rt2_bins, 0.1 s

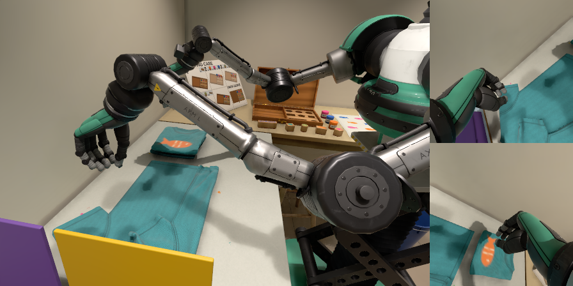R 668 -99 211, 0 0 -100, 98 -18 0, 4, tips 15 37 124, 21 56 126, 4 56 125, -12 57 122, -28 59 109. L 689 203 178, 0 0 -100, -98 18 0, 4, tips 15 -37 124, 21 -56 125, 4 -57 125, -12 -57 122, -28 -59 109. Base. Camera 436 567 438, 10 -88 -47, -99 -14 5

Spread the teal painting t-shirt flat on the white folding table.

0 128 128 128 128 128 128 245 128 128 128 128 128 128 128 128 128 128 128 128 128 128 128 128 128 128 128 128 128 244 128 128 128 128 128 128 128 128 128 128 128 128 128 128 128 139 129 125
